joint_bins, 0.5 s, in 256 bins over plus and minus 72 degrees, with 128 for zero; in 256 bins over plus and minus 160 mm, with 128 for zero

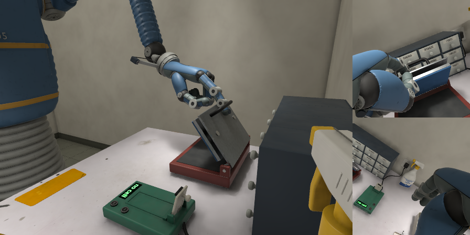R joints 159 2 -1 119 3 -3 -5, 655 -281 398, 0 0 -100, 100 0 0, 154, tips 26 -17 196, 37 167 199, 7 168 200, -22 168 194. L joints 110 9 11 88 -15 33 7, 869 186 124, 32 -25 -92, -94 1 -33, 0, tips 56 -124 151, 50 -179 192, 9 -64 103, -18 -60 95. Torso joints 323. Camera 1143 -415 328, -49 82 -29, 87 50 -3

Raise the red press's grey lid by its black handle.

128 128 128 128 128 128 128 255 128 128 128 128 128 128 128 128 128 128 128 128 122 128 140 83 126 56 131 0 128 128 128 129 127 128 128 128 128 128 128 128 128
